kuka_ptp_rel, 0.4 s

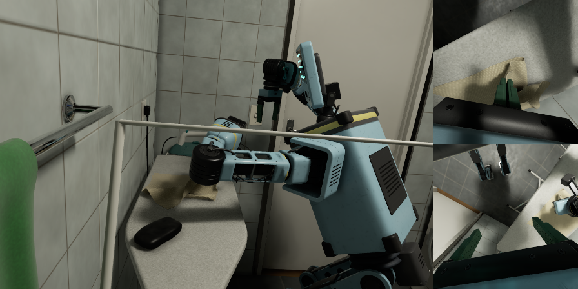R joints 156 2 -76 84 -55 106 -89, 361 56 1170, 0 0 -100, 0 100 0, 110. L joints 122 64 -76 134 87 -112 76, 401 317 951, 14 28 -95, -15 95 25, 2. Torso joints 349. Camera -317 1166 1374, 63 -74 -25, -74 -66 9

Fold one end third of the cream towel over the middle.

R: PTP_REL {A1 0.34, A2 -0.06, A3 0.17, A4 -0.32, A5 0.13, A6 0.27, A7 -0.06}
L: PTP_REL {A1 5.12, A2 -3.32, A3 -13.23, A4 0.29, A5 -5.87, A6 5.22, A7 -6.10}
L: GRIP(3.2)
SET_torso({t1 -2.5})
